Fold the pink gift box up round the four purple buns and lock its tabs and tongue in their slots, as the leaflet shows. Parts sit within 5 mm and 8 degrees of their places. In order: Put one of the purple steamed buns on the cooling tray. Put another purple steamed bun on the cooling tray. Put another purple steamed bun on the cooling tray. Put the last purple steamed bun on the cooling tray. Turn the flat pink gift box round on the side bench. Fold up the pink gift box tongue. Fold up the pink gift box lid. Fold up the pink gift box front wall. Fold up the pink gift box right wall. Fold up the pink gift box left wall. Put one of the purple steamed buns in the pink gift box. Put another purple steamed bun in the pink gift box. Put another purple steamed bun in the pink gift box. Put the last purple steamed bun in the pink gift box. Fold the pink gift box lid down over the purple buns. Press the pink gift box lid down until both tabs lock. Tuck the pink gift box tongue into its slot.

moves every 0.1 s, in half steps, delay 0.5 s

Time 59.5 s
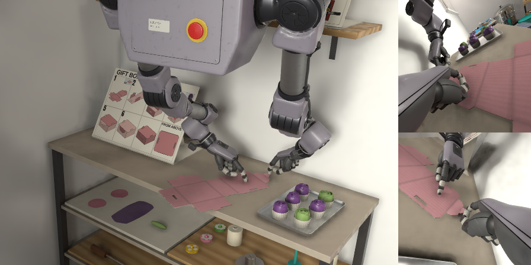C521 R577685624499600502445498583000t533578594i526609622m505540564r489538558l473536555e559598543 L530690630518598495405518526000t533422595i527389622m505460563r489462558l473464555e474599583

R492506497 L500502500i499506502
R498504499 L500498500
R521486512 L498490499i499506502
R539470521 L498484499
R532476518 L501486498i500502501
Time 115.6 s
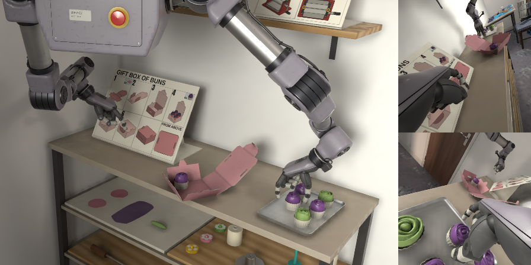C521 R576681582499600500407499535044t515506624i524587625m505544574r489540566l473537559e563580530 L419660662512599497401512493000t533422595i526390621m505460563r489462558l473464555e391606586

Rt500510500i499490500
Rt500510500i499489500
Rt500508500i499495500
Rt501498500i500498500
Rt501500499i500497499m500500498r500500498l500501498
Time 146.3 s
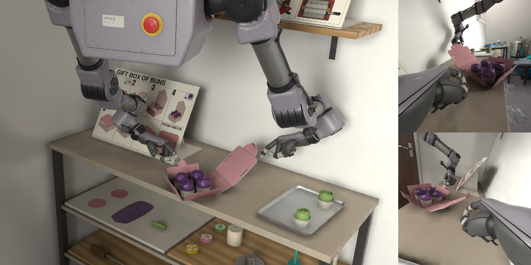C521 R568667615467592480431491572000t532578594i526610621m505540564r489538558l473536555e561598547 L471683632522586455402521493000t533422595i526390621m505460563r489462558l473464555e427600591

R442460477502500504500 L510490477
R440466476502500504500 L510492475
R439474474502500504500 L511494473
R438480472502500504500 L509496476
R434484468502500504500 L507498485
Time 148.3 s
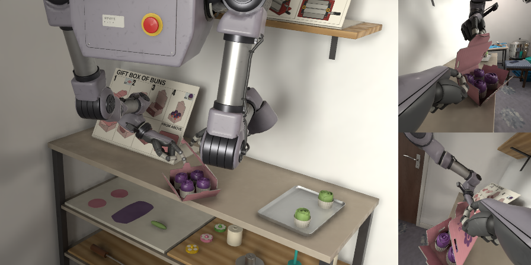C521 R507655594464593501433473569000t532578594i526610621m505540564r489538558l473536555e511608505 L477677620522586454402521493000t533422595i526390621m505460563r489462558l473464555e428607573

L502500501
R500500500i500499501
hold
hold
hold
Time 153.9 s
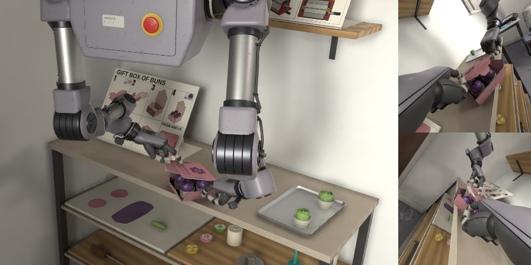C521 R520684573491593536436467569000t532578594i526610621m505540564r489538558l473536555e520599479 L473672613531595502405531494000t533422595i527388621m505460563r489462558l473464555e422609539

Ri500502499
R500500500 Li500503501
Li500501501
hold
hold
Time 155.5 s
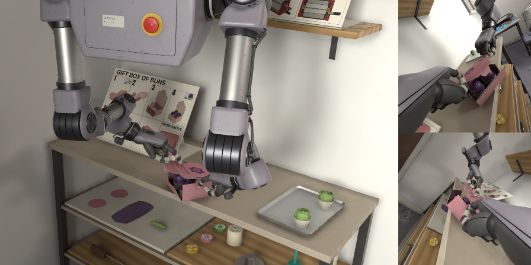C521 R517682579491593536436467569000t532578594i526610621m505540564r489538558l473536555e516601483 L473672613531595502405531494000t533422595i526391621m505460563r489462558l473464555e422609539

L493502499
Ri500501500 L491504498500496500500
L491504498
R500500500 L491506498500496500500
Ri500499500 L492506501i500501501
L494506501
L497508500
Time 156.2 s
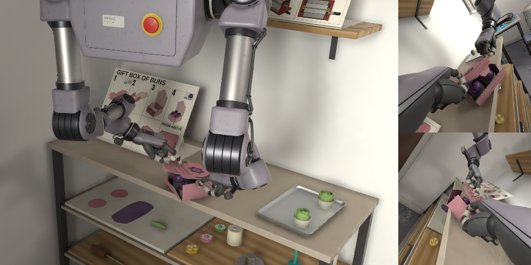C521 R517682579491593536436467569000t532578594i526610621m505540564r489538558l473536555e516601483 L472672613531595502405531493000t533422595i526390621m505460563r489462558l473464555e421609538

R500502500 L498510499
R500504500 L498512499
R500500500 L500500500500500500500
hold
L501498498500500503500i500505502
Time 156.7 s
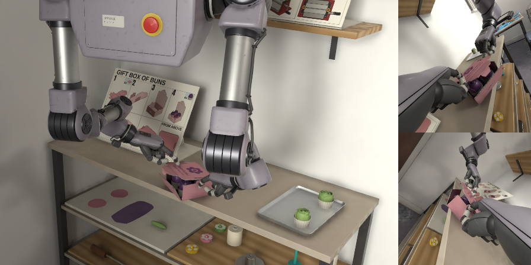C521 R517682579491593536436467569000t532578594i526610621m505540564r489538558l473536555e516601483 L470674612531595503405531491000t533422595i527388621m505460563r489462558l473464555e419609538

L500500500
Li500505501
hold
Li499506502
R498500499 L504494501500498503500
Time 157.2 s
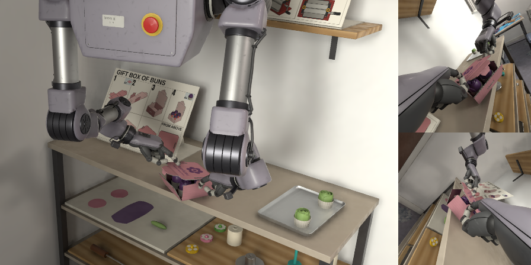C521 R517682579491593536436467569000t532578594i526610621m505540564r489538558l473536555e516601483 L470674612532595503406532491000t533422595i527387621m505460563r489462558l473464555e418609538

L512486501499498504500
L512488501
hold
R499500502 Li500499500
hold
L500500500i500499499
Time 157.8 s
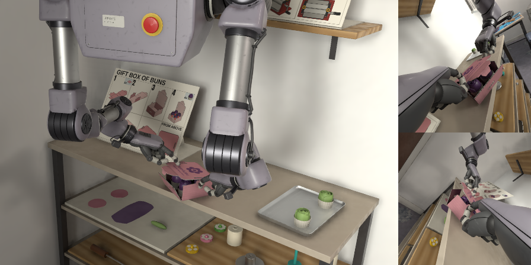C521 R517682579491593536436467569000t532578594i526610621m505540564r489538558l473536555e516601483 L471673612530595503405531490000t533422595i526392622m505460563r489462558l473464555e421609537

Ri500501500 Li500499499
Li500498499
Li500499500
Ri500501500
L501502498i500499500
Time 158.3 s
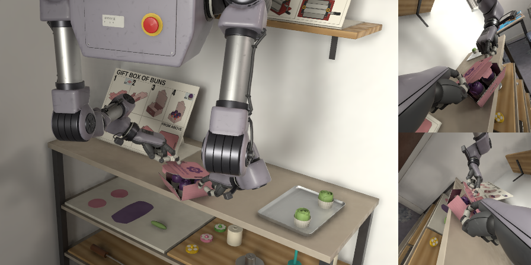C521 R517682579491593536436467569000t532578594i526609621m505540564r489538558l473536555e516601483 L472672613530595503405530490000t533422595i526393622m505460563r489462558l473464555e421609537

hold
hold
Ri500501499
hold
R498500503
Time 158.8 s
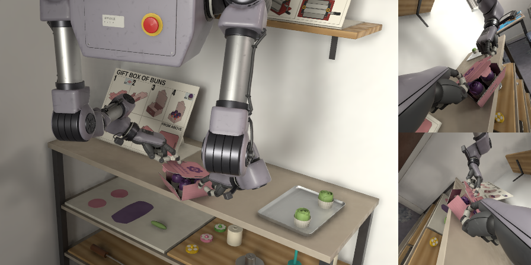C521 R517682579491593536436467569000t532578594i526610622m505540564r489538558l473536555e516601483 L472672613530595503405530490000t533422595i526391622m505460563r489462558l473464555e422609537

R494500511 L501500498
R493500512
R497500508
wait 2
Ri500501500 L497500500
L493502499500498500500
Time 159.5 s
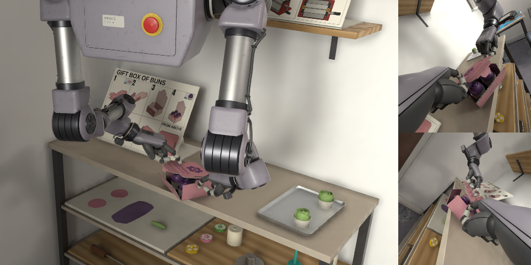C521 R516682581491593536436467569000t532578594i526610621m505540564r489538558l473536555e515601485 L472672612530595503405530490000t533422595i526390621m505460563r489462558l473464555e422609536

L491504498500496500500i500501500
Ri500501500 L490504497500494500500
L488504499500494500500
L488506499500496500500
L491506498500496500500
L494510498
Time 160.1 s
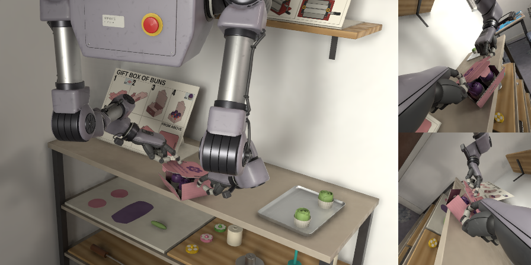C521 R516682581491593536436467569000t532578594i526610621m505540564r489538558l473536555e515602485 L472672612530595503405530489000t533422595i526389621m505460563r489462558l473464555e421609536

L496512499
R500504500 L498512499i500502501
R500506500 L500514497
R500498500 L501498498
hold
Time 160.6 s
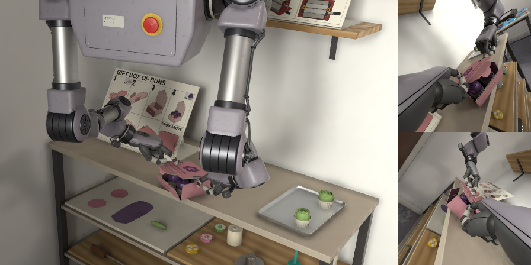C521 R516682581491593536436467569000t532578594i526611621m505540564r489538558l473536555e515602485 L469673612530595504406530485000t533422595i526390621m505460563r489462558l473464555e419609534

Li499506502
Ri500500499 Li499506502
hold
R500500500 Li499506502
Ri500500501 L502496501
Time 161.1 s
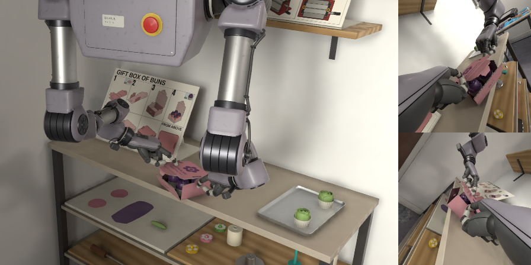C521 R516682581491593536436467569000t532578594i526610622m505540564r489538558l473536555e515602485 L468674612531595505406531485000t533422595i527387620m505460563r489462558l473464555e418609535

Ri500500501 L505488504502502501500
L505488507i500505502
L503492505i500503501
Ri500501499 Li500502501
Li500500501
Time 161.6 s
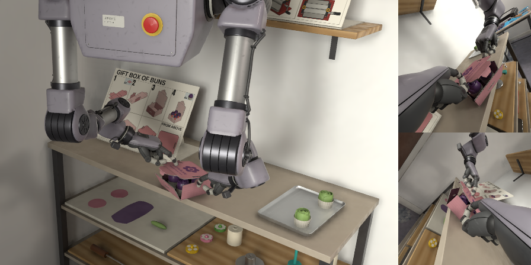C521 R516682581491593536436467569000t532578594i527611621m505540564r489538558l473536555e515602485 L469674612530595505406531485000t533422595i527389621m505460563r489462558l473464555e418609534

Ri500500499 Li500499500
hold
Li500501500
Ri500501500 Li500499500
Li500498499
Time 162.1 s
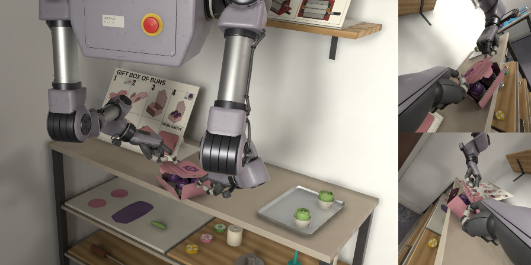C521 R516682581491593536436467569000t532578594i526610621m505540564r489538558l473536555e515602485 L470672613530595505406530486000t533422595i526395623m505460563r489462558l473464555e419609535

R499500504
R495500509 Li500498499
R494500511 L501500498i500497499
hold
hold
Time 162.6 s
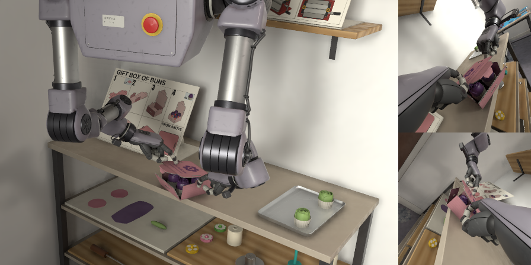C521 R516682581491593536436467569000t532578594i526610621m505540564r489538558l473536555e515602485 L470672613530595505406530486000t533422595i526393623m505460563r489462558l473464555e419609535

hold
Ri500500501
Li500501500
hold
hold
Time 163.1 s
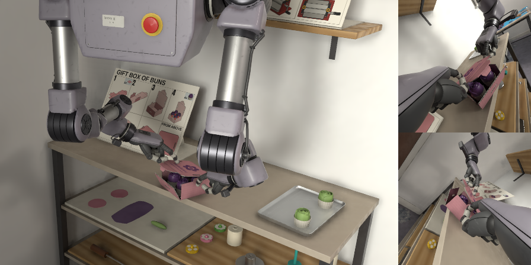C521 R515682583491593536436467569000t532578594i526610621m505540564r489538558l473536555e514602486 L470672612530595505406530486000t533422595i527389621m505460563r489462558l473464555e419608534

Ri500499500 L496500499500498500500
L491502498500496500500
L488504496500494500500
Ri500502499 L488504496500494500500
L488504496500494500500
Ri500503498 L488502499500494500500i500501501
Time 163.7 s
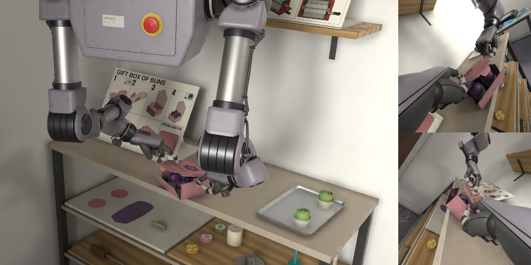C521 R515682583491593536436467569000t532578594i526610622m505540564r489538558l473536555e514602486 L470672612530595505406530485000t533422595i526390621m505460563r489462558l473464555e419608534

L488502496500494500500
L488504496500492500500
L491506498
Ri500500501 L496506499
L497508500
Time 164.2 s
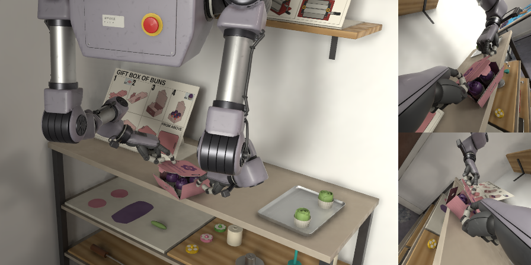C521 R515682583491593536436467569000t532578594i526610621m505540564r489538558l473536555e514602486 L467673612530595507407531480000t533422595i527389621m505460563r489462558l473464555e416608532

R500502500i500499501 L498512499
R498504499 L498512499
R498506499 L497512500
L496512499
R500504500 L497510498
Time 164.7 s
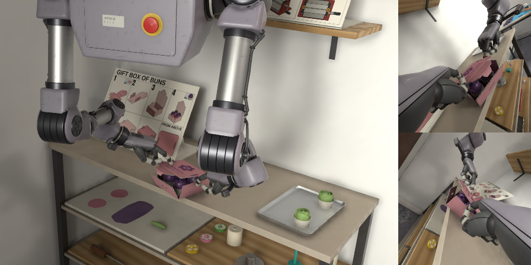C521 R515682583491593536436467569000t532578594i527611621m505540564r489538558l473536555e514602486 L465674611530595508408531476000t533422595i527389621m505460563r489462558l473464555e414608530

Ri500501499 L500508497
hold
L500502500
Li500503501
hold
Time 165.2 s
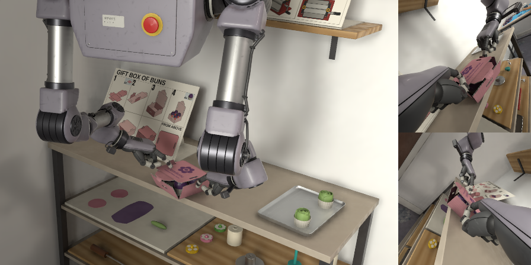C521 R515683583491593536436467569000t532578594i526610622m505540564r489538558l473536555e514602486 L464677611530595508408531477000t533422595i527388621m505460563r489462558l473464555e414608531

hold
Li500504501
L500502500
Li500505501
hold
L498502499
Li499505502
L498504499i500504502
L498506499i499506502
L500508500i499506502
R500500500
hold
Li499507503
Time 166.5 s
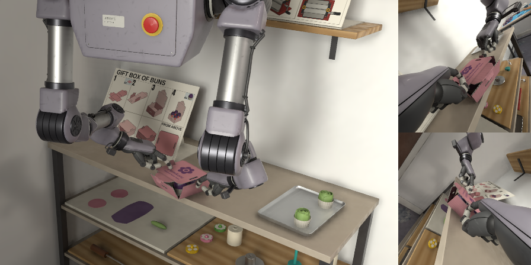C521 R515683583491593536436467569000t532578594i526610621m505540564r489538558l473536555e514602487 L464678611530595508408531476000t533422595i527389620m505460563r489462558l473464555e414608531

hold
R507498491 L500500497
R520494475i500500501 L500490497
R525482469 L495476493500496503500
R523464475i500499500 L483462486505490504500
R511450489500498500500 L466462478510484503500i500497499
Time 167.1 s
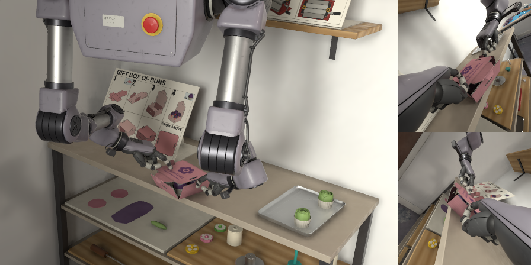C521 R515683583491593536436467569000t532578594i526610621m505540564r489538558l473536555e514602487 L464678611531595508408532477000t533422595i527389621m505460563r489462558l473464555e413608532

R501442506499494502500 L450480466514476501500i501495498
R486448530499486504500 L445502459520474498500
R471468553497476508500 L453524460525478491500
R462484574497468510500 L464528471522484492500i500499500
R460492580495466509500
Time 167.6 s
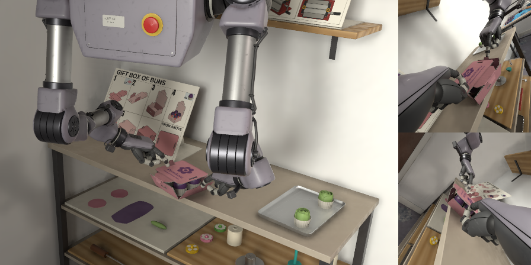C521 R520677577491593536436467569000t532578594i526610622m505540564r489538558l473536555e519599479 L462672609529595512409531473000t533422595i526396623m505460563r489462558l473464555e411605523

R461494581495466509500 L498504499
R459496585494466511500
R457502581493468509500 L498500499
R456508575492470507500
R456514572493472505500
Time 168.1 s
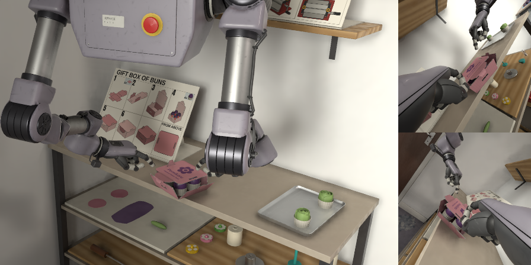C521 R513668589479593531425464555000t532578594i526610621m505540564r489538558l473536555e517606495 L449674601528590533416540462000t533422595i526390621m505460563r489462558l473464555e399598511

R455516569495476506500
R469510549496482505500
R487504520
R498502503
hold
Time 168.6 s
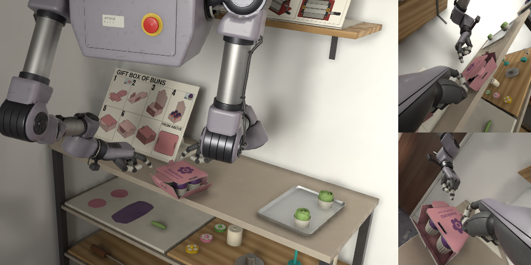C521 R502668608465592519415461535000t532578594i526610621m505540564r489538558l473536555e515610522 L450674600528590533417540462000t533422595i526390622m505460563r489462558l473464555e399598510

hold
hold
R497504500500498500500 L503508502
R496508499500496500500 L508514506501498498500
R496508502 L509516507
